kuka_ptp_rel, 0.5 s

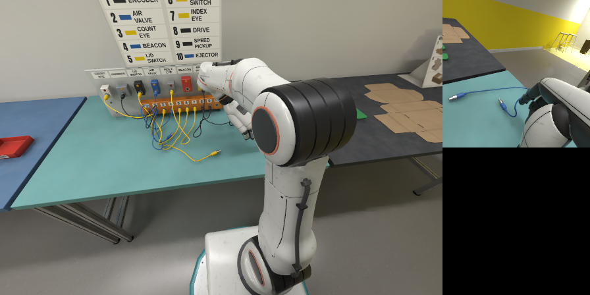R joints -12 12 99 -73 120 126, 521 -67 922, 22 -30 -93, -80 -60 0, 99, tips 21 -16 175, 21 148 176, 9 62 105, -14 57 94, -30 56 85. Torso joints 343. Base. Head -8 49. Camera 19 146 1407, 65 -9 -75, -14 -99 0

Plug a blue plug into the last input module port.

PTP_REL {A1 5.97, A2 2.66, A3 -5.54, A4 -2.17, A5 10.34, A6 -0.57}
GRIP(58.7)
SET_thumb({thumb_x 0.2, thumb_y 23.2, thumb_z 0.9})
SET_index({index_x 0.0, index_y -25.6, index_z 1.0})
